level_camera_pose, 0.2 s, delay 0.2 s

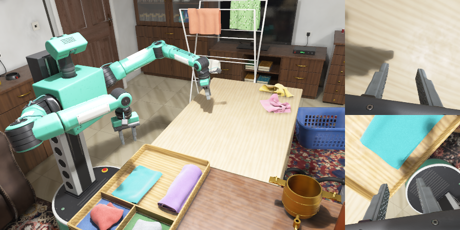R -242 693 987, 0 100 0, -93 0 -38, 44. L 172 752 1491, 20 98 -5, -21 0 -98, 44. Base. Camera 1668, -3 51 86, 100 7 0
R440673497500600500407500462044 L543688623520598495479500402044 B500500500

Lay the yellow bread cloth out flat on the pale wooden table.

R439673496500600500407500462043 B540620500
